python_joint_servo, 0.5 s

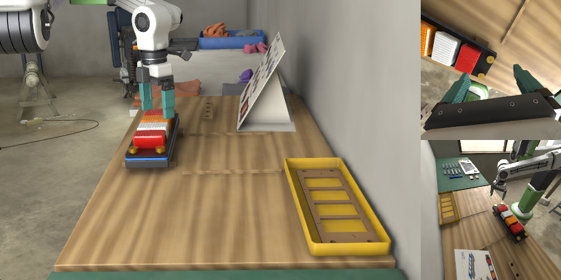R joints -105 107 104 129 -96 -68 110, 552 217 174, 1 -1 -100, 76 -65 1, 94. Torso joints 473. Base. Camera 937 -939 533, -20 92 -35, 98 20 -3
arm.servo_j([-1.833, 1.869, 1.813, 2.252, -1.667, -1.191, 1.915])
arm.gripper.move(0.094)
torso.move(0.473)
base.move(0.000, 0.000, 0.000)

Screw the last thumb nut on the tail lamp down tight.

finish()
